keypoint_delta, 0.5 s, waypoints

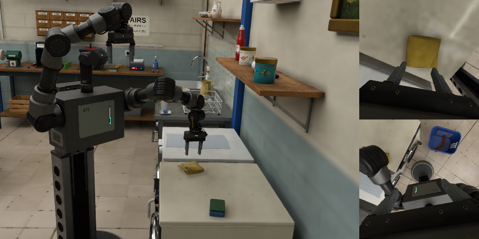R -254 195 1528, 0 100 0, -67 0 -74, 110. L 105 711 1730, -4 100 -1, -95 -4 -32, 64. Camera 806, 1 29 96, 100 -4 0

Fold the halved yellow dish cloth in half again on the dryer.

R499500500501500499501500499 L461521493532507503512490522
